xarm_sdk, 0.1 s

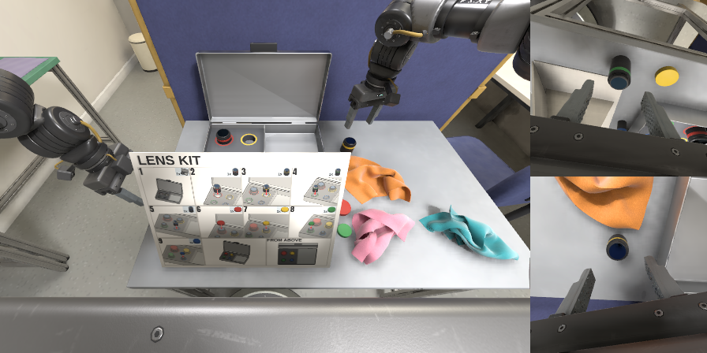R 631 -295 135, 0 0 -100, -29 96 0, 68. L 403 315 98, 0 -34 -94, 100 0 0, 65. Base. Head 0 54. Camera 123 0 547, 58 0 -81, 0 -100 0
right.set_servo_cartesian([630.8, -294.9, 135.2, 179.9, -0.1, -163.4])
right.set_gripper_position(525)
left.set_servo_cartesian([403.0, 315.0, 98.3, -179.9, 19.9, 89.9])
left.set_gripper_position(503)
base.move(0.0, 0.0, 0.0)
head.move(0.1, 54.3)

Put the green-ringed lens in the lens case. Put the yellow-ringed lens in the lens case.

right.set_servo_cartesian([632.9, -295.8, 116.1, 179.9, -0.1, -169.9])
left.set_servo_cartesian([403.1, 309.1, 81.2, -179.9, 19.9, 89.9])
